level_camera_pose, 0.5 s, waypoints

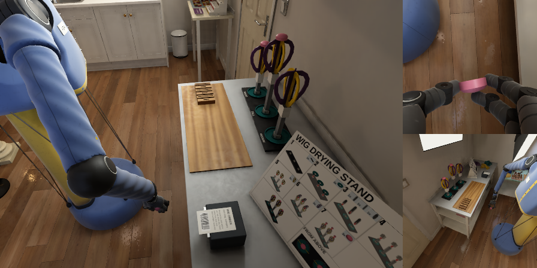R -282 1200 671, -1 97 23, 100 1 0, 26, tips 0 -26 176, 15 33 179, -15 13 174. Base. Camera 1556, -2 68 74, 100 2 0
R430800418499597523600501500026t500500500i500500500m500500500 B500500500

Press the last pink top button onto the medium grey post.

R430751415502593537595486529012t500516495i500473491m500501500
